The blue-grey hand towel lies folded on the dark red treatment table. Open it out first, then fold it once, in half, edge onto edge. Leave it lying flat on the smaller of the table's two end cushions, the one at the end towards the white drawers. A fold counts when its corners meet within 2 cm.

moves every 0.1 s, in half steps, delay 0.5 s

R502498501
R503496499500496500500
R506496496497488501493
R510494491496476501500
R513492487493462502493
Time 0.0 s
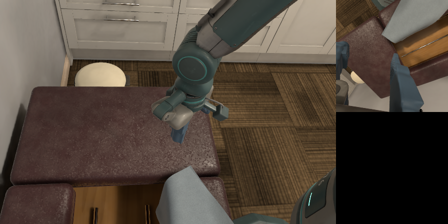C552 R519645342501600500436500423090e566499323

R514492484489448501500
R517492481487438500493
R520490479487434500500
R520490477487434502493
R520490477487434502500
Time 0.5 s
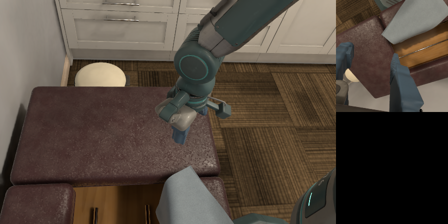C552 R521644340500600496454496411076e567498323

R520490479487434500495
R519490481487438500500
R518492483489444501500
R515492486491456501500
R510494491494472500500
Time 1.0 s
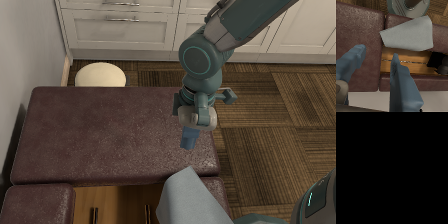C552 R526642334505599485514485402058e568497324

R506496496496486499500
hold
hold
hold
hold
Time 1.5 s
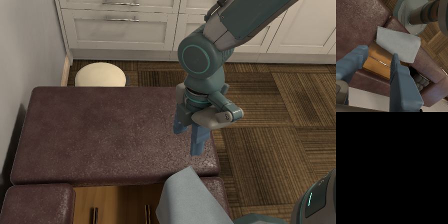C552 R529640331512597481551477417057e568497323

R504496499
hold
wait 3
R502504501e499508502
R502514501e499518502
R503526499e500530500
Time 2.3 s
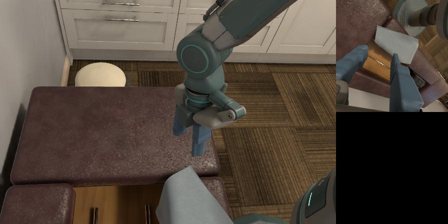C552 R529640331512597480551477417057e568497323

R503536499e498540499
R503546499e495548502
R502550501e492550504
R502548501e492550504
R502544501e497546503
R502540501e499544502
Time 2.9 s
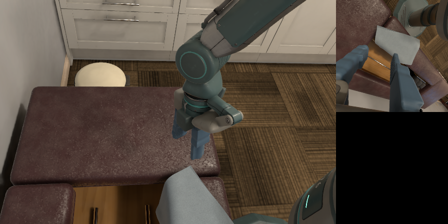C552 R529646331512597480551477417057e568503323

R503540499e500544500
R503540499e500544500
R502540501e497544501
R502538501e499542502
R502538501e500542500
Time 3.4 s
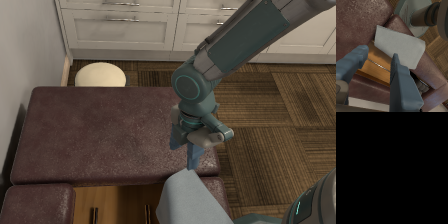C552 R529659331512597480551477417057e567515324

R503540499e497544501
R503538499e498542499
R502538501e500542500
R502540501e500544500
R502542501e497546501
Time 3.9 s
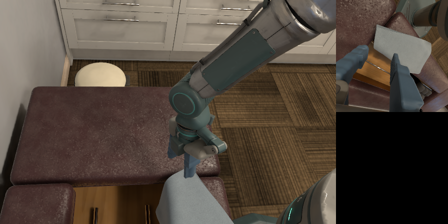C552 R529671331512597480551477417057e567527324

R503540499e497544501
R502534501e503540499
R502524501e505532498
R502512501e504520499
hold
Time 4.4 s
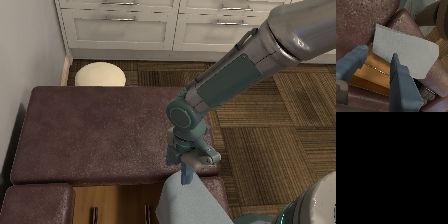C552 R529682331512597480551477417057e567538324

hold
hold
hold
hold
R501500498500498500500
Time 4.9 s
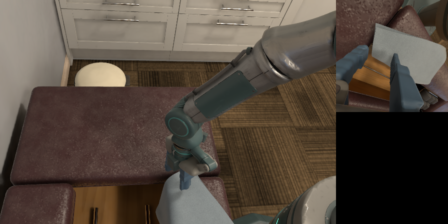C552 R529688331512597480551477417057e569545323

R500504500
R502508501500498500500
R501510503500498500500
R501510503498496499500
R501510503
R502510501500498500500
R500510500500498500500
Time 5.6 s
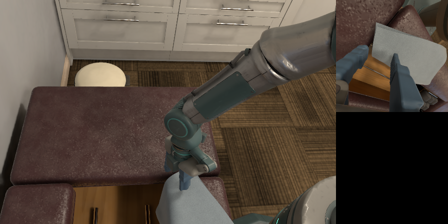C552 R529689331513597480552477418057e568545323

R500510500
R501510503498498499500
R502508501
R502508501
R503510499
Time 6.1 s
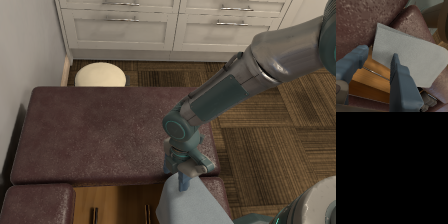C552 R529692331514597480554476419057e565548325

R502510501
R500510500
R500510500
R502498501
hold
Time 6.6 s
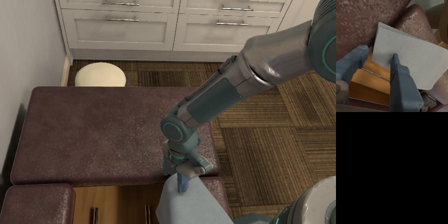C552 R529695331514597479555475420057e563550326

R503498499
hold
hold
hold
R502500501500500500492
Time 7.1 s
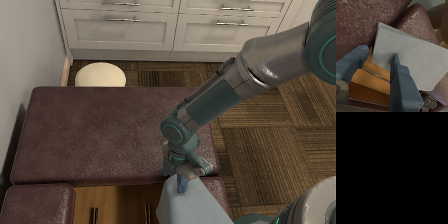C552 R529696332514597480555475420057e563551326

R502500501500500500484
R503498499498500499500
R503498499496500499492
R502500501493500496500
R502500501492500493492
R502500501488500492500
R502500501486500491493
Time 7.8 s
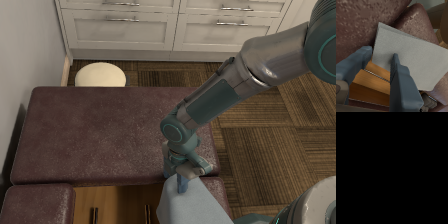C552 R529696331514597479555475420041e563551326

R502500501484500490500
R502498501484500490491
hold
R502500501497500497489
hold
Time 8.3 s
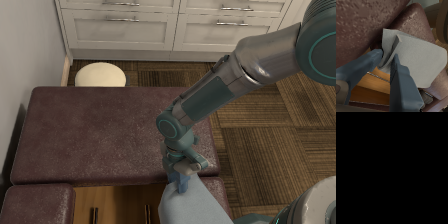C552 R529696331520594471553465423021e561554329

hold
hold
hold
hold
hold
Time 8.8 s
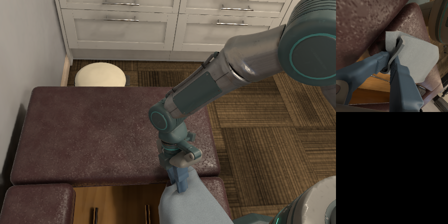C552 R529696331525589463550455426007e559558332

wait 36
R506496502501502503500
R514492503505506504500
R527484507509514505500
R540478512510520508500
R552476520510526508500
R561478525511532506500
R558484528511534504500
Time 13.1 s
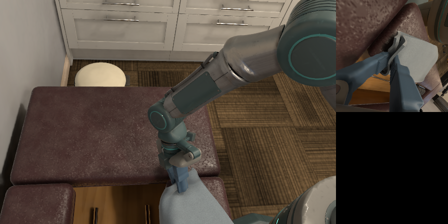C552 R530695332524590463549456425006e560556332

R552488528510530501500
R537494521506522500500
R523496514504516501500
R511498506
hold
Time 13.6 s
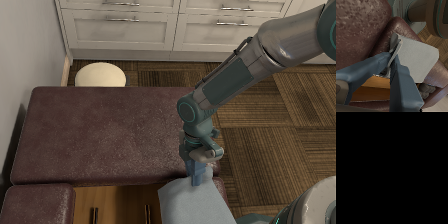C552 R542690336511594467533465412006e574545334

hold
hold
hold
hold
R500498500
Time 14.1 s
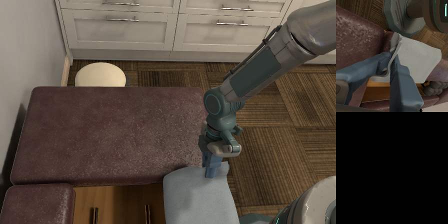C552 R549689340505595469520469407006e579542335

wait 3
R502490507503504499500
R501484517504504499500
R499478534506502500500
R493476551508500501500
R481482563508494501500
R467490567508488501500
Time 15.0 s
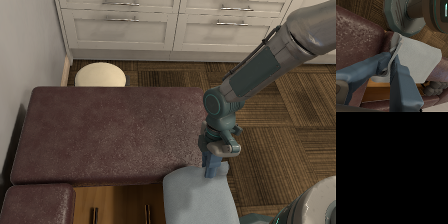C552 R549689341506595470519469407006e579542335

R451500564508480501500
R439508555508476503500
R428512545508474503500
R421512539508474503500
R418512536507476504500
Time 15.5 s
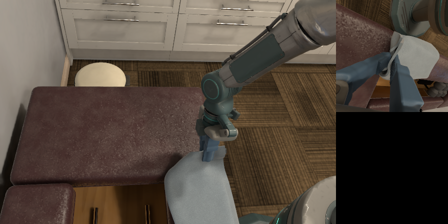C552 R544685355506597476523475406006e581542338

R419510534507478504500
R423508539505484504500
R431506546503490503500
R450506559501500503500
R470504568501510503500
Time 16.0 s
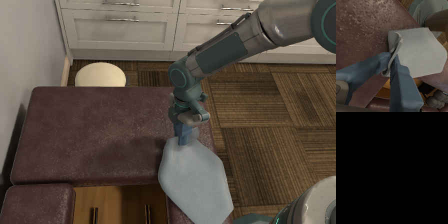C552 R525688367510598483544480412005e569553341

R498502575501520503500
R518500578502526501500
R535498577502530501500
R545500572502532501500
R551500568502530501500
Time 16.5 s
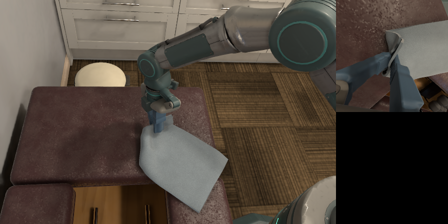C552 R509690382509598485548482414005e562566347

R548500563502526501500
R544502557500522500500
R541506552500518500500
R538506545500514500500
R531504538503512499500
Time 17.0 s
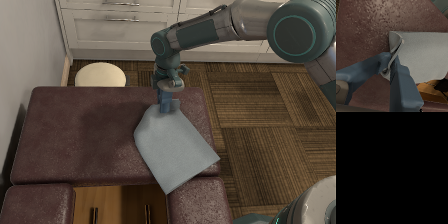C552 R518691402504599483524483404005e569569358

R521502526503508499500
R514500515502506501500
R506498506
hold
hold
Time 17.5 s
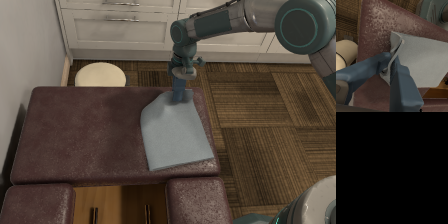C552 R528693415502598483509483402005e575572366

R501498498
hold
R501498498500500500515
hold
hold
R501496498501502498500
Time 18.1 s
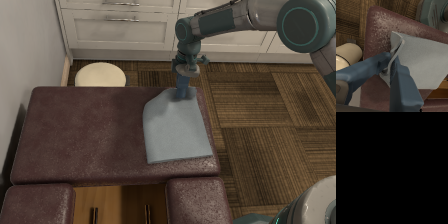C552 R530693418501599483507483402005e576573367

hold
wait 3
R501496498500500500505
R501494498
R501486498500500500512
R501472496
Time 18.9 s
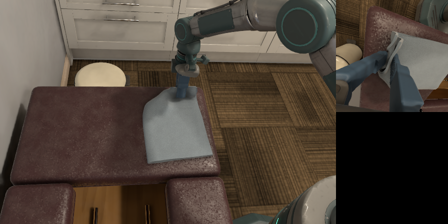C552 R530693418502599483506483402020e576573367

R500462494502504501509
R500456494502512501500
R500460494500526500500
R501472496500544500500
R501486498501556498500
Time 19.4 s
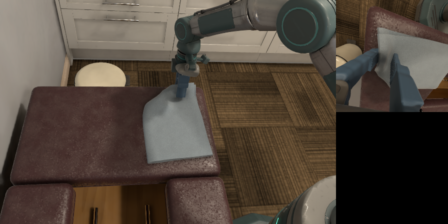C552 R530690417502599483506483402037e576571367

R501492498503562499500
R500496500503566499503
R500498500503566499500
R500498500503566499500
R501496498503566499500
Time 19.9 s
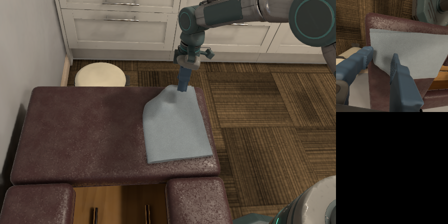C552 R530683417497599484476484404046e579565364

R500496500503568499500
R500496500503566499500
R503502503503562499500
R508508507502552501500
R514520513502538501500
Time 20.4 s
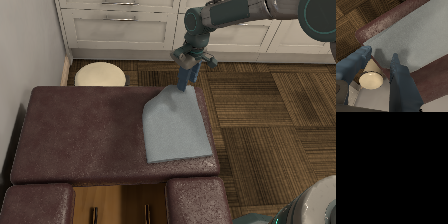C552 R530683417492599489429487431049e581561362

R520528522503522499500
R520530522503510499500
R514522515502504501500
R508512507
R506502502500500500500
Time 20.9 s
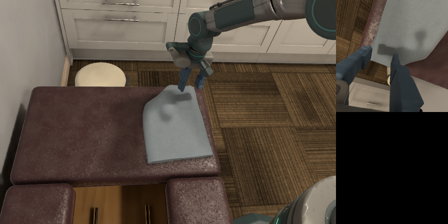C552 R531684418489599497403488478049e582560362

hold
R501496498
hold
hold
hold
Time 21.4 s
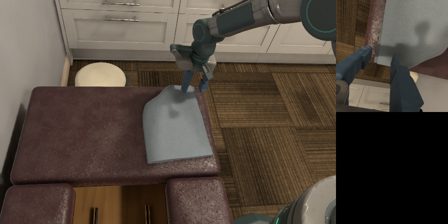C552 R535690423489599498402489486049e583563365

hold
R499496496
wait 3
R500500500500498500495
R497502501
R497504503500498500500
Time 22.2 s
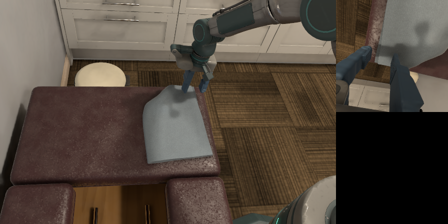C552 R534690423489599498402489486049e583563365

R497504503502496501500
R497504501
R497504501499496502500
R497506503
R497506503500498500500
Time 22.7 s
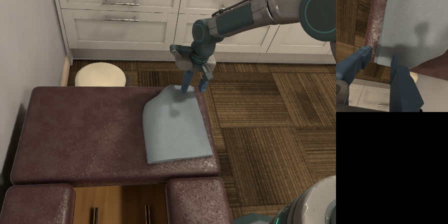C552 R534691423489599498402489485044e582564366

R497506501
R498506499502498501500
R501508498
R501508498
R501508498
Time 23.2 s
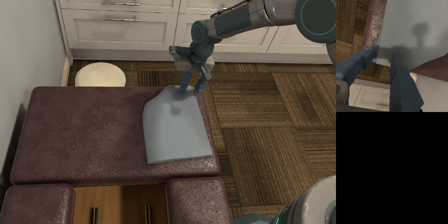C552 R533693424488599497402488482044e582566367

R501510498
R501510498
R501494498
hold
hold
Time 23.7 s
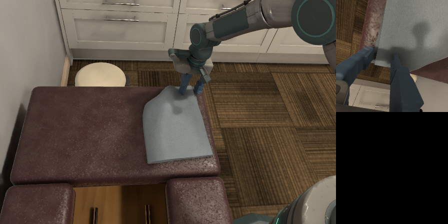C552 R533696425488599498403488481044e581568368

hold
hold
hold
R501498496500500500494
R501498496499500502488
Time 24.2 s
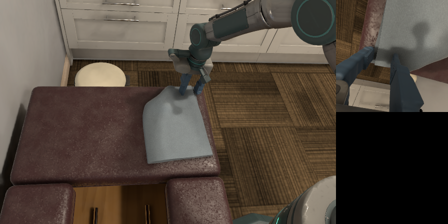C552 R533696425488599498403488481044e581568368

R501498498
R501498498499500504483
R501500498498500506500
R501498498499500508494
R501498498499500510500
R501498498498500512495
R501498498497500516500
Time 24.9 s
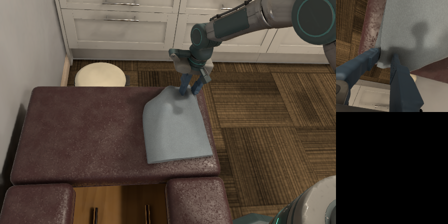C552 R533696424486599497403486481027e582568368

R501498498495500520493
R501500498495500521500
R501500498495500521491
R501498498497500516500
hold
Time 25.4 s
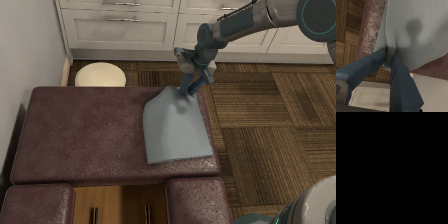C552 R533696424476597495405476481017e585567369

hold
hold
hold
R497490497
R493478496503500499500
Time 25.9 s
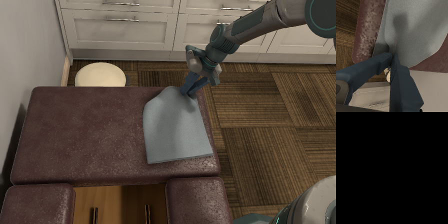C552 R533696424462592492410461482003e589567372

R487458495505500491500
R478440497508500484500
R466422495510502476500
R456412491514502471500
R446412490517504470500
R438418489515504474500
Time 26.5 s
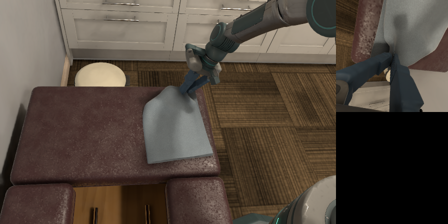C552 R531692424464593494409463482003e589564369

R425428489510502482500
R414438486509502492500
R406454485506502502500
R402464484506502506500
R400482485505502510500
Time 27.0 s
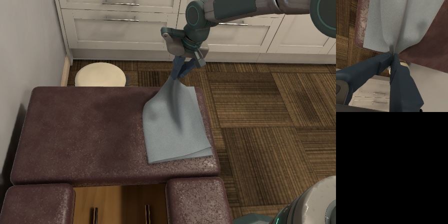C552 R519670422487599506402489481003e580557357

R398500484506502513500
R397520486507502515500
R397532486507502515500
R403544486507500515500
R412554487507500515500
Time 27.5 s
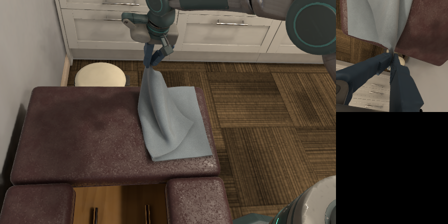C552 R491660419487598512402489483003e568563352

R422568488507500517500
R429576491507500517500
R439578492507500515500
R449574493506500513500
R461562495505500510500
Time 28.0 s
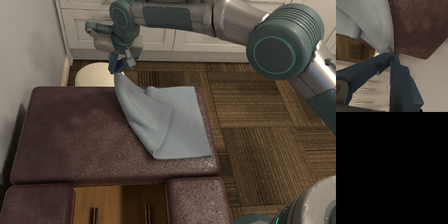C552 R467669416477596518404480483003e556578351

R473548497503500510500
R486530497
R494518498
R498506499501500503500
hold
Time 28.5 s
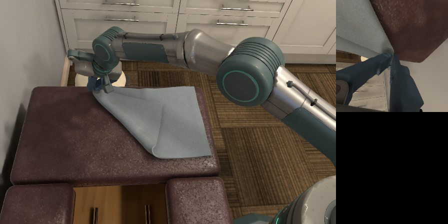C552 R451689414467592523406471482003e548597350

hold
hold
hold
hold
R504498501
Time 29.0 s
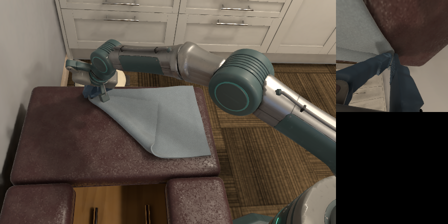C552 R449694413464590524407468481003e547601350

hold
hold
hold
R503496499500502500514
hold
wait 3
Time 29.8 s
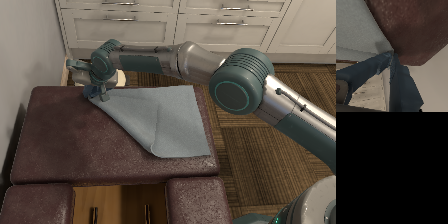C552 R449694414464590524407468481003e547601350

hold
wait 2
R499496497501500503500
R492496497501500504500
R482492496502500507500
R472488495505500510500
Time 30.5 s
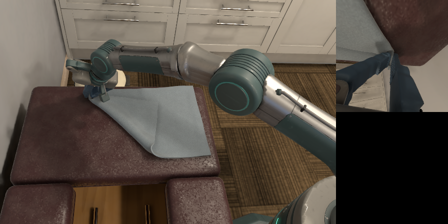C552 R449694414464590524407468482017e547601350

R468476493506500513507
R473464493504498512500
R496452494505492504516
R528450493504484493500
R561450489503472480505
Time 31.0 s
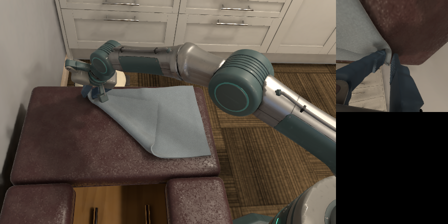C552 R446694413461589525408465482017e546601349

R593460487502460469500
R608470486502452463504
R611476483502448463500
R603486484499446466500
R587496485495442471500
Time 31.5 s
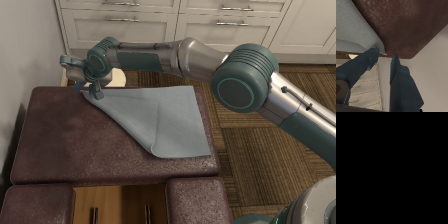C552 R447683411459588524411467469038e549590348

R573508489492438474500
R565514488488436479500
R561516489486436480500
R561516489487436483500
R559520488488444485500
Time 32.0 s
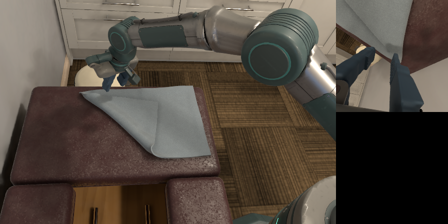C552 R474678407478597510430491429042e558574350

R561526487491458489500
R560530486494472492500
R555530487498486495500
R546528490
R532518494
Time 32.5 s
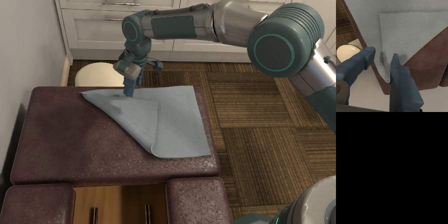C552 R488682405492599492475491404042e560577355

R518508496
hold
hold
hold
hold
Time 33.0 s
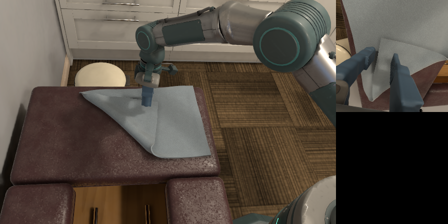C552 R502690402498599488491488401042e563574356

hold
R501498498
R499498497
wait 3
R502498501
R504502501
